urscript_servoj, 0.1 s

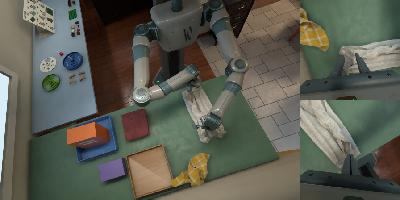R joints 87 21 -98 128 83 -85 149, 417 -35 102, 0 0 -100, -66 -75 0, 2. L joints 85 -2 -88 49 85 -88 -37, 737 -51 114, 0 0 -100, -100 -2 0, 44. Torso joints 686. Base. Camera 898 -292 1244, -40 -4 -91, 27 95 -16
servoj([1.5271, 0.3655, -1.7090, 2.2315, 1.4406, -1.4803, 2.6011]) # right
rq_move(252) # right
servoj([1.4875, -0.0350, -1.5330, 0.8607, 1.4789, -1.5431, -0.6537]) # left
rq_move(166) # left
set_torso([0.686])
set_base([0.000, 0.000, 0.0000])

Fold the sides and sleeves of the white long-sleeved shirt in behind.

servoj([1.5719, 0.3706, -1.6794, 2.2077, 1.5039, -1.4878, 2.3829]) # right
rq_move(255) # right
